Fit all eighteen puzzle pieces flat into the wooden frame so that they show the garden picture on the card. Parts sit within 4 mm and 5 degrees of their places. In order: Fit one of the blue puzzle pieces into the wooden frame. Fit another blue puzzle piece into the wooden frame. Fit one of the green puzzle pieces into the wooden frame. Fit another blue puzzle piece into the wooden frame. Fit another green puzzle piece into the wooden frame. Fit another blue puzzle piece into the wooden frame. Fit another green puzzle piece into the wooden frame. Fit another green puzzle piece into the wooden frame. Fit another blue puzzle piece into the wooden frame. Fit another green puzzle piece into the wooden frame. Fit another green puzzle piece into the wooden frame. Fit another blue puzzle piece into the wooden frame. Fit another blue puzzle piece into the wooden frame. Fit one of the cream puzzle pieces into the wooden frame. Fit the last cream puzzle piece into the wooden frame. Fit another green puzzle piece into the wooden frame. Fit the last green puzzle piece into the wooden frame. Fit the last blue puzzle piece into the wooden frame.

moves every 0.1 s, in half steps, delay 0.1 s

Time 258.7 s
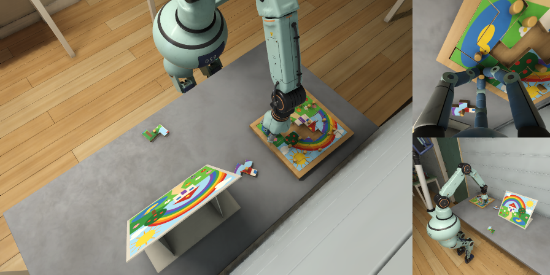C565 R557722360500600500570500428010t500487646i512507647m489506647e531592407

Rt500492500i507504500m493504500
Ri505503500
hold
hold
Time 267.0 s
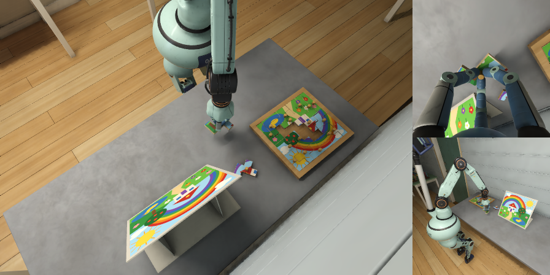C565 R514710366499600500579501439007t500488646i511506647m490505646e509575414

R598500502500504497500
R597502501501504498500
R602500500501504498500
R602500500500504497500
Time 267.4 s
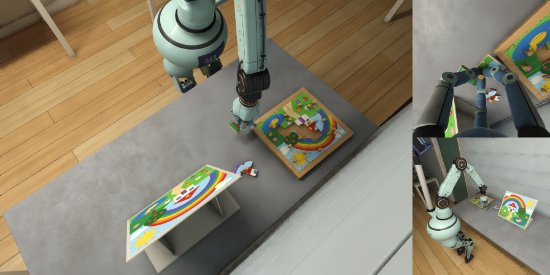C565 R536710366499600500577501436007t500488646i511506647m490505646e518577414

R603498503498504499500
R600498503500504500500
R600500503501504498500
R597500501500504497500
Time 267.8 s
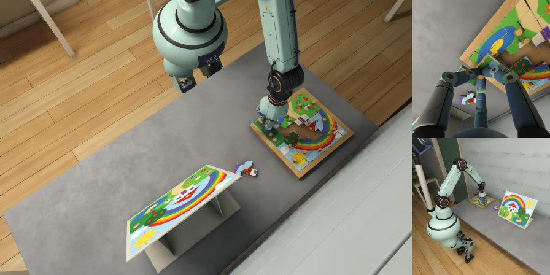C565 R558710367499600500575501434007t500488646i511506647m490505646e528582415

R585502499500504497500
R575506499500504500500
R557518499500504500500
R541530500
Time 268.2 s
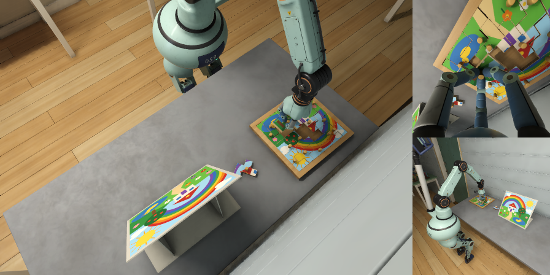C565 R575712367499600500573501432007t500488646i511506647m490505646e536588415

R520534501500502497500
R506532499
R498524499
R498514499
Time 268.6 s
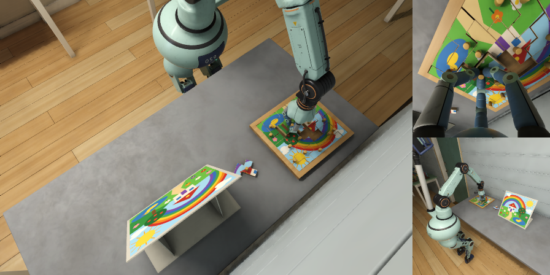C565 R577718367500600500572500431007t500488646i511506647m490505646e539592412

hold
R499502502
hold
hold
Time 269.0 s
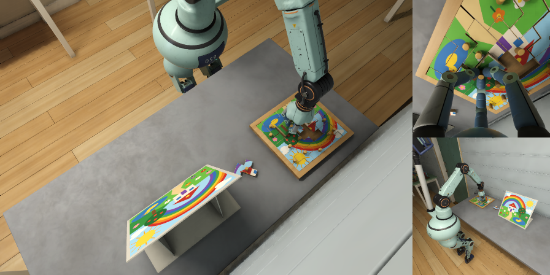C565 R577719367500600500572500431007t500488646i511506647m490505646e539593412

hold
R500500500500504500500
R498500499498506499500
hold
Ri493495496m506496497
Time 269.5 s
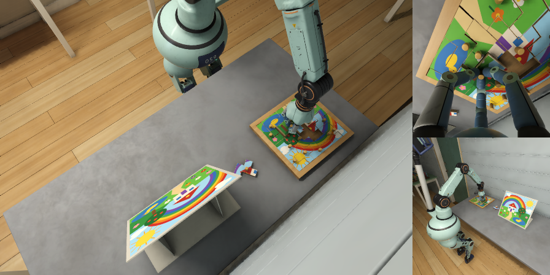C565 R577719367501600499571499429007t500488646i511506647m490505646e539592412

R500502500
hold
R502504501
R502504501
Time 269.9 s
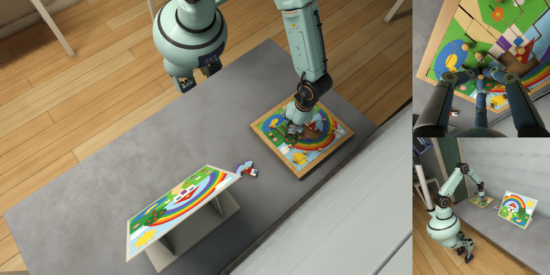C565 R577720367501600499571499429007t500488646i511505647m490505647e539593412

R500508500
R500508497
R501506498
R500502500
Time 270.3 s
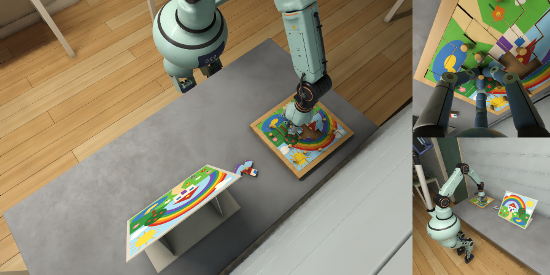C565 R577721367501600499571499429007t500488646i511505647m490505647e540594412

hold
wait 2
R499500502
hold
R497502500
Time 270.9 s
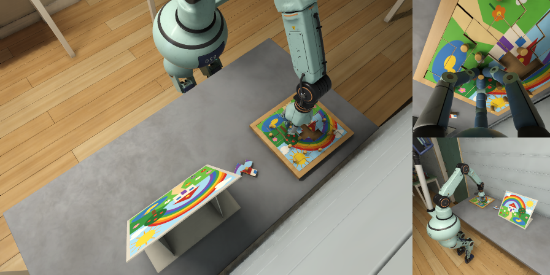C565 R577721367501600499571499429007t500488646i511505647m490505647e540593412

R498504499
R500504500
hold
hold
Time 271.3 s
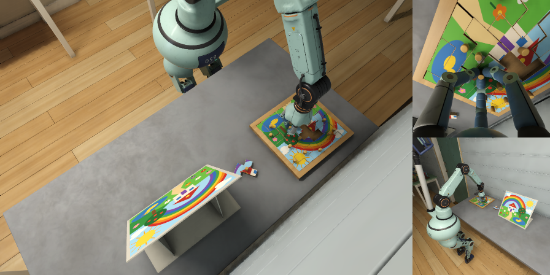C565 R577722367501600499571499429007t500488646i511505647m490505647e540594411

Rt500504498i495497497m504497497
Rt500501499i498499499m501499499
Rt500499500i501501500m499501500
Rt500497500i503501500m497502500
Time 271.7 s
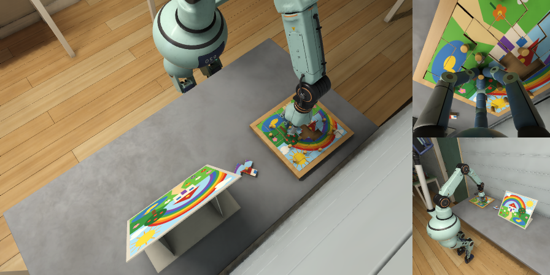C565 R577722367501600499571499429009t500487646i511506647m489506647e540594411

Rt500495500i504502500m496502500
Rt500492500i507504500m493504500
Rt500495500
Ri503503500
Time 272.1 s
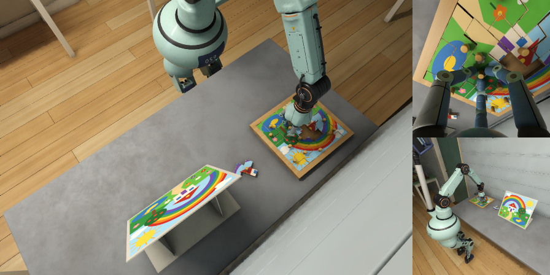C565 R577722367501600499571499429023t500480646i517509647m483509647e540594411

hold
Rt500500501
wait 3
R500492500
R498480499
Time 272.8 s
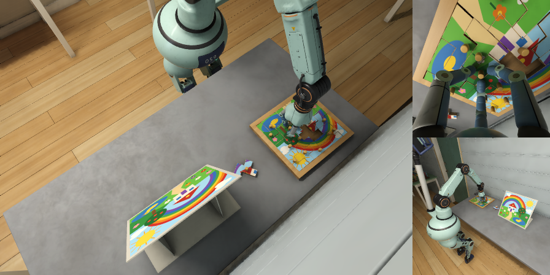C565 R577722367501600499571499429025t500479647i518511647m482510647e540593412

R495460496
R488448490501502498500
R465456470502504501500
R442474448502504501500
